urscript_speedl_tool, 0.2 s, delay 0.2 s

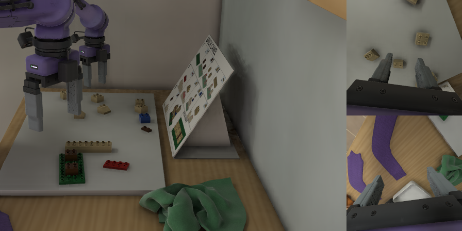R -207 380 942, 0 100 0, 53 0 85, 94. L -237 553 1693, 0 100 -1, 68 0 73, 50. Base. Camera 662, 2 37 93, 100 -5 0

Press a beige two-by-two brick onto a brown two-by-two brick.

speedl(in_tool([0.000, 0.000, 0.000, 0.00, 0.00, 0.00]), a=5) # right
rq_move(0) # right
speedl(in_tool([0.019, 0.030, 0.063, 0.00, 0.00, 0.00]), a=5) # left
rq_move(118) # left
set_base([0.000, 0.000, 0.00])
